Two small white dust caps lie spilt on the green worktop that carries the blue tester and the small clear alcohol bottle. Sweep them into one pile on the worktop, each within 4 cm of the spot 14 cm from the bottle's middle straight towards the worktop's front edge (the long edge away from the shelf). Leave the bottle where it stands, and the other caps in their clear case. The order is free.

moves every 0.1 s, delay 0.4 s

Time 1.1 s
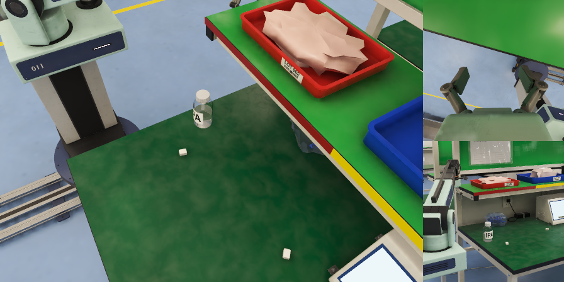C553 R527634477516599500430511430096e494584477

hold
B500497500
B500488500
B499475500
B499462501
B499451501
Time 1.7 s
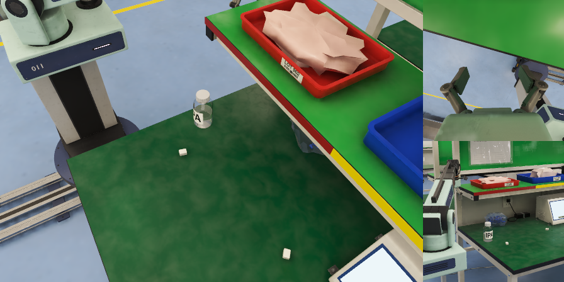C553 R527634477516599500430511430096e494584477

B499442501
B499437500
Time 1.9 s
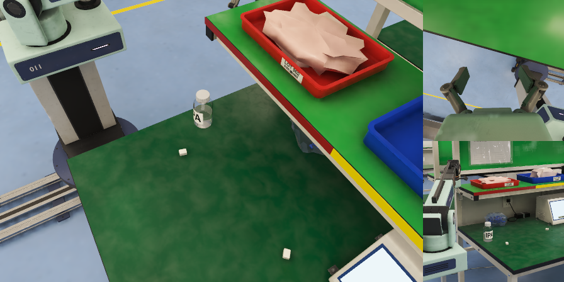C553 R525634476515599500430511430096e492584477

B498434501
B498433501
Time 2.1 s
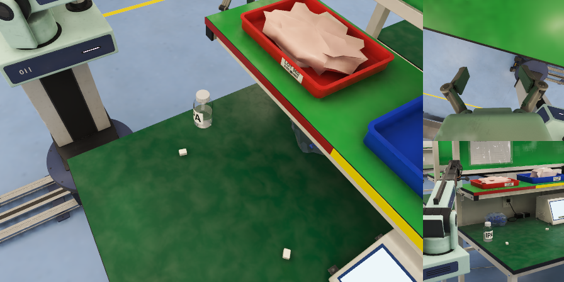C553 R517634472515599500430511430096e486584473

B499434501
B499439501
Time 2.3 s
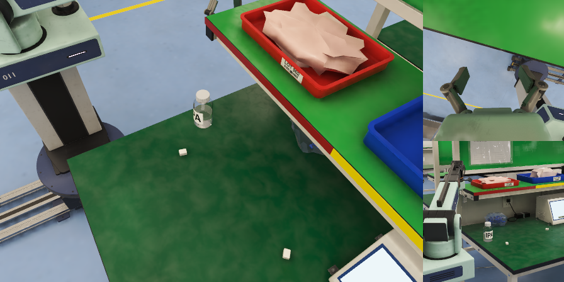C553 R506634466515599500430511430096e476584468

B498446501
B498455500
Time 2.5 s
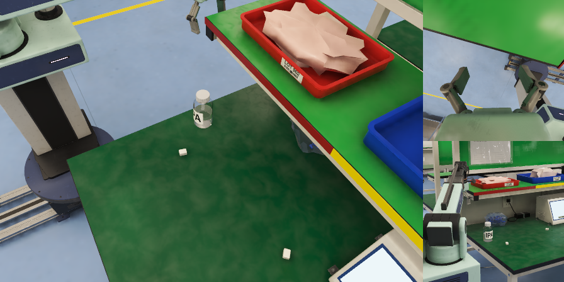C553 R494634459515599500430511430096e464584461

B499466500
B500479500
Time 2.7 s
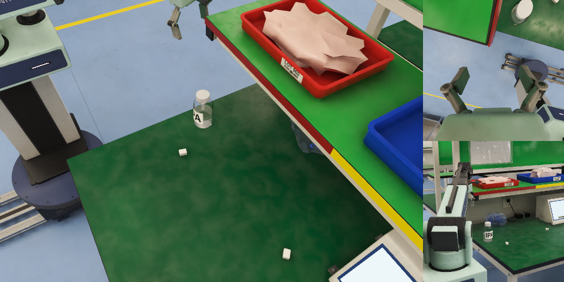C553 R482634452516599500430511429096e452584455

B500491500
hold
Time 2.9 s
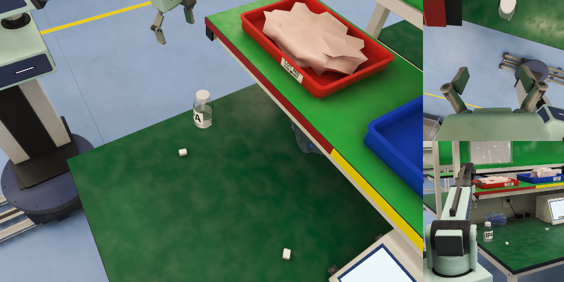C553 R472634448516599500430511429096e441584449

hold
hold
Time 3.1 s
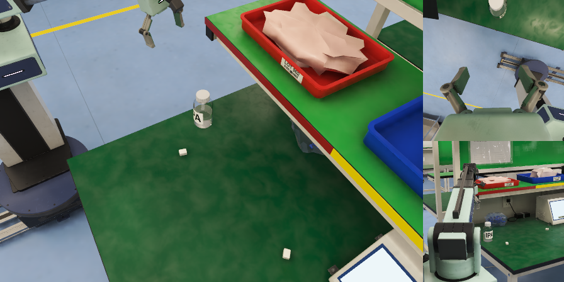C553 R466633445516599500430511429096e434584446

hold
hold
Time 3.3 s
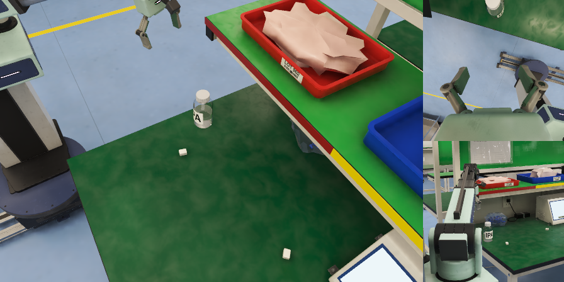C553 R465634444516599500430511429096e432584444

R499507487497501495460
R498515472494502491460
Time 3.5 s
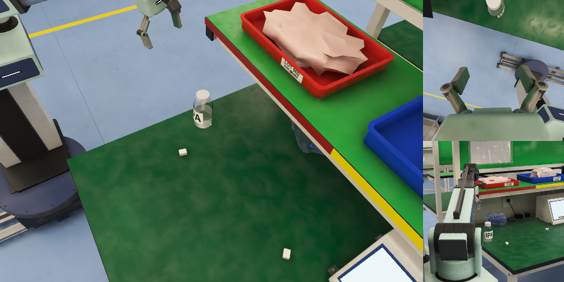C553 R465634444516599500430511429096e432584444

R496527456490503486460
R495535446487503485500
R496544442485503485460
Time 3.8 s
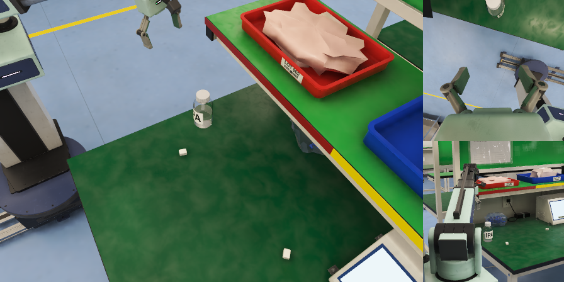C553 R465634444516599500430511429096e432584444

R496549441485502487460
R496554443485501489460
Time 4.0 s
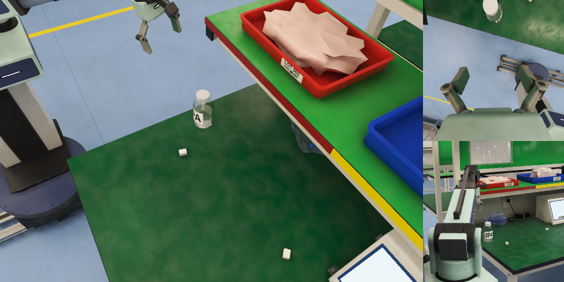C553 R465636440520598496430512430092e430586443

R496557446485500492475
R497559450485499494500
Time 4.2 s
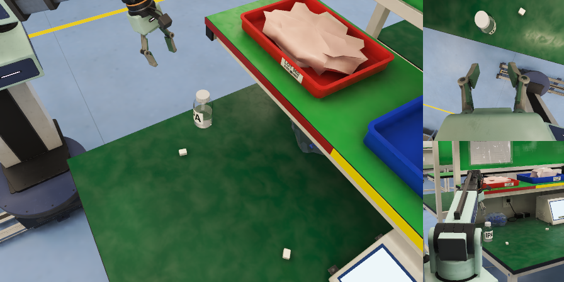C553 R464642431528595489430513430056e425591440

R498560454486497495500
R498557461487496496500
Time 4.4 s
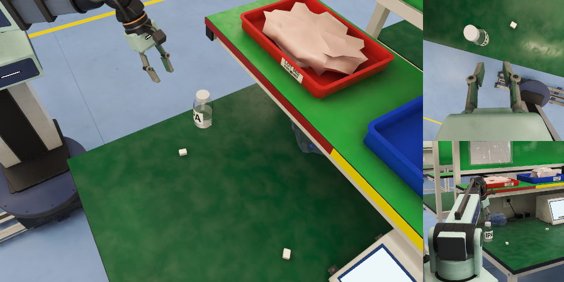C553 R464650422534592482430512430026e420599436

R498551467489496498500
R498540476492497499500
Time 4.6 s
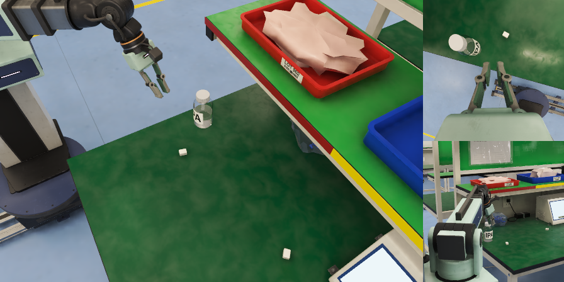C553 R463659414538589475430510429013e417608432

R499529483494498499500
R499518490
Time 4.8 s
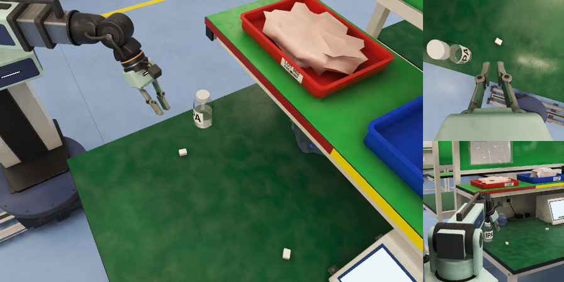C553 R463668407541586469431506428013e415617429

hold
hold
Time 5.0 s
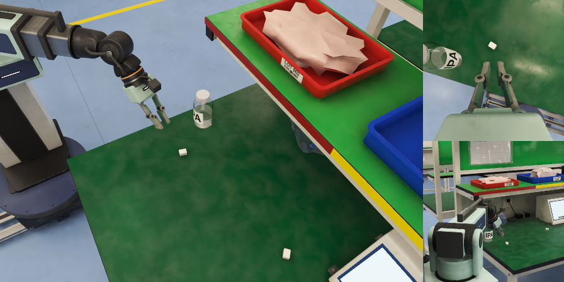C553 R462676402542583465433503426013e414625427

hold
hold
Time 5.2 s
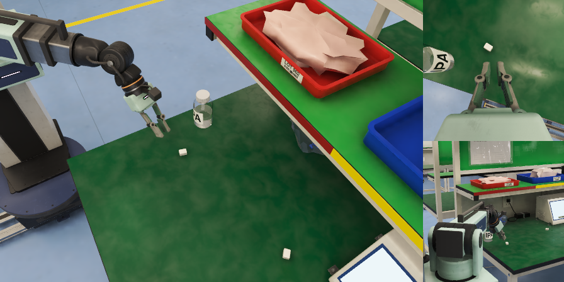C553 R462680399543582463434501425013e413630425

R514501493
R528502485
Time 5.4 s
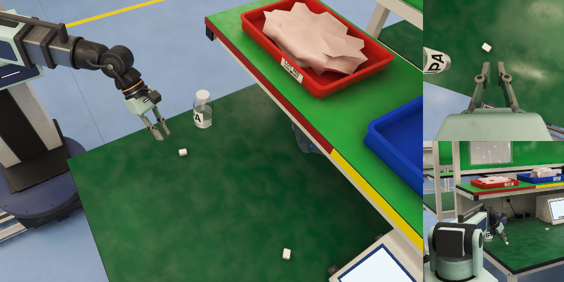C553 R462682398544582462434500425013e413632425

R543505478
R549509474
R546517476
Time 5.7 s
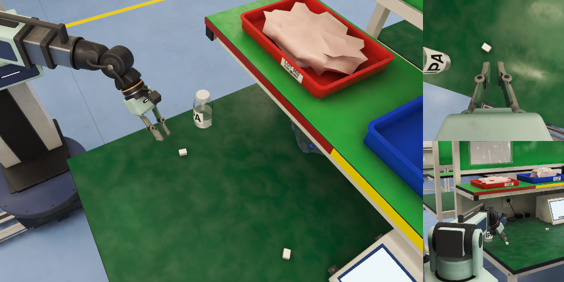C553 R462682398544582462434500425013e413633425

R539525479
R524529488
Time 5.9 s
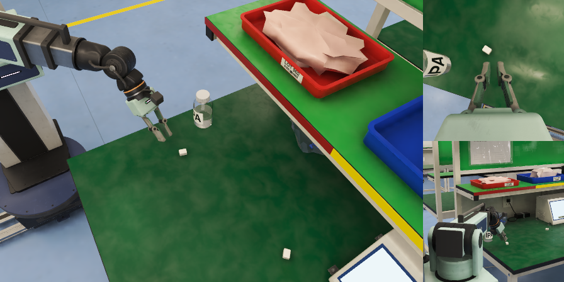C553 R465682397544582462434500425013e416633423

R510528496
R496520505
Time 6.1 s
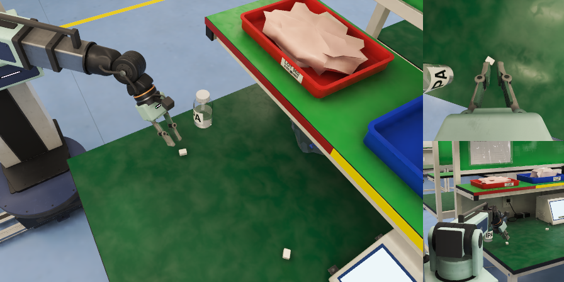C553 R472683393543582462434500425013e423634420

R487511511
R482504516500500501500
